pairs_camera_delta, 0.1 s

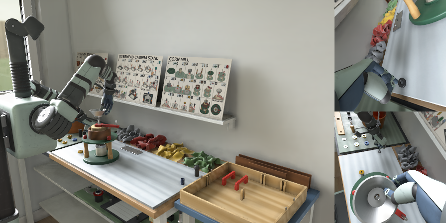R -357 4 1549, -36 91 -18, 14 24 96, 0, tips 15 42 100, 18 51 105, 5 45 105, -10 50 100. L -490 157 1848, 1 97 25, -100 2 -4, 0, tips 18 -36 68, 15 -37 103, 5 -36 63, -9 -34 55. Base. Camera 657, -1 -97 -25

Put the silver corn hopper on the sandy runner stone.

R: position x=+0 y=+3 z=+1 thumb thumb_x=-2 thumb_y=+18 thumb_z=-11 index index_x=-1 index_y=-13 index_z=-5 middle middle_x=-1 middle_y=-10 middle_z=-6 | L: position x=+0 y=+0 z=+0 thumb thumb_x=+0 thumb_y=-1 thumb_z=+0 index index_x=+0 index_y=-2 index_z=+0 middle middle_x=+0 middle_y=+0 middle_z=+0 ring ring_x=+0 ring_y=+0 ring_z=+0 | base forward=+0 left=+0 turn_left=+0.0
